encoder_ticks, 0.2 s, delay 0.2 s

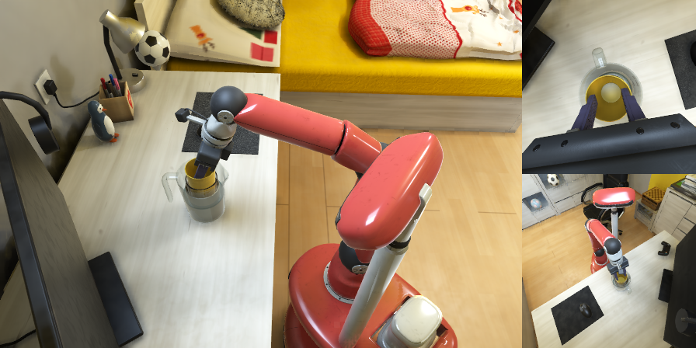R joints -44 -2 -4 75 0 84 0, 392 280 165, 29 24 -93, 65 -76 0, 44. Torso joints 195. Camera -177 589 877, 49 -43 -76, -67 -74 -1
1547,2029,2004,2907,2047,3004,2046,44,195

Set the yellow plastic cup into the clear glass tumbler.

1548,2018,2006,2945,2046,2977,2046,53,195
